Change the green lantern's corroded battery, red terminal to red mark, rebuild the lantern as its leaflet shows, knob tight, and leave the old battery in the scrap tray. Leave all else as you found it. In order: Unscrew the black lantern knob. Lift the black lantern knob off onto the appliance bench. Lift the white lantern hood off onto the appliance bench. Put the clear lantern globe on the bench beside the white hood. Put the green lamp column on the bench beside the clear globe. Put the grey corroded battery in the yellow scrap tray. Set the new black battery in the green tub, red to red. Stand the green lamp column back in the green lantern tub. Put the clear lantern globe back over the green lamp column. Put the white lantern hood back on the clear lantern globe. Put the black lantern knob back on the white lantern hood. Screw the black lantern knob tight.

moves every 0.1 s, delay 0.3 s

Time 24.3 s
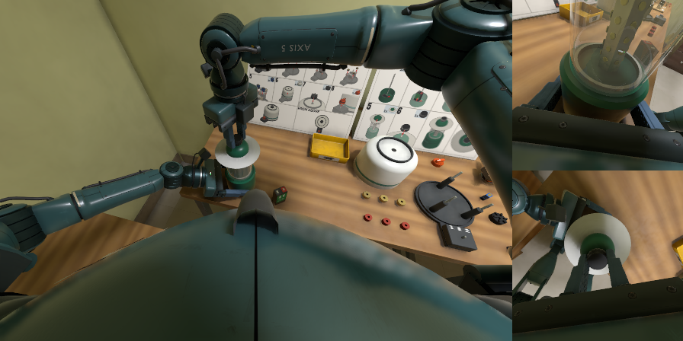C555 R493586335496600503563500578028e561527314 L490634334591538516517500401090e394583275 E500555

R500498500
R499497500
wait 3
R500500500
R500501500500500500516
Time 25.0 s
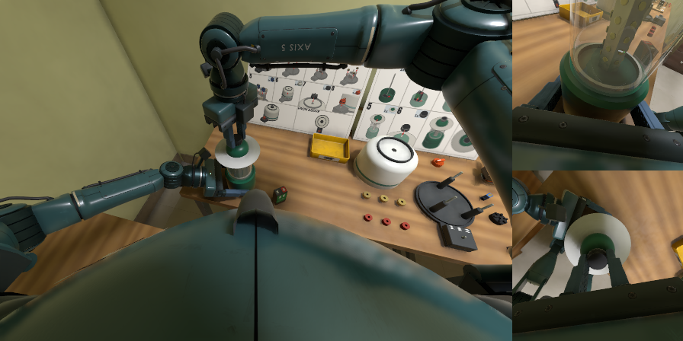C555 R493586335496600503563500578028e561526313 L490633334591538516517500401090e394583274 E500555

hold
hold
hold
R500501499499502500500
R500501499500513500500
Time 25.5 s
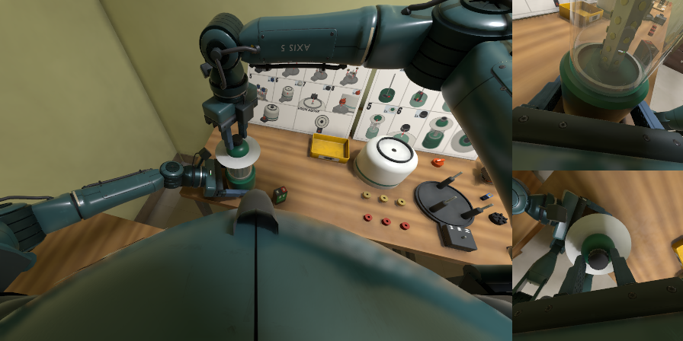C555 R492586335496600503563500578043e561527313 L490634334591539516517500401090e394583275 E500555

R500501500500526500500
R501500500500539500500
R501500500500548500500e501493499
R501500500500551500500
